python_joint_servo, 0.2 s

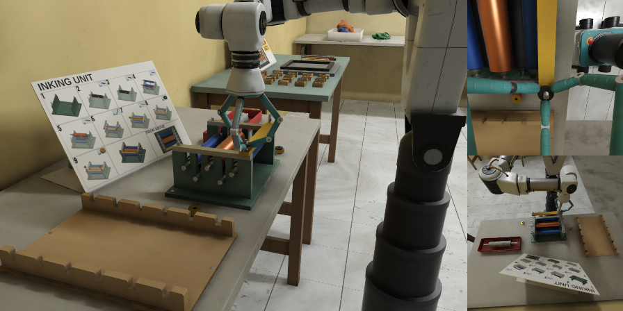R joints 85 27 -93 113 -98 87 120, 378 5 117, 0 0 -100, -83 55 0, 19, tips 0 -15 167, 14 8 167, -13 8 167. Torso joints 368. Camera 179 836 457, 24 -90 -37, -97 -26 0
arm.servo_j([1.490, 0.471, -1.629, 1.965, -1.706, 1.511, 2.088])
arm.gripper.move(0.019)
arm.move_thumb(0.000, -0.015, 0.167)
arm.move_index(0.014, 0.008, 0.167)
arm.move_middle(-0.013, 0.008, 0.167)
torso.move(0.368)

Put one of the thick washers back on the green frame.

arm.servo_j([1.482, 0.471, -1.636, 1.959, -1.716, 1.505, 2.084])
arm.gripper.move(0.004)
arm.move_thumb(0.000, -0.013, 0.165)
arm.move_index(0.010, 0.006, 0.165)
arm.move_middle(-0.010, 0.007, 0.165)
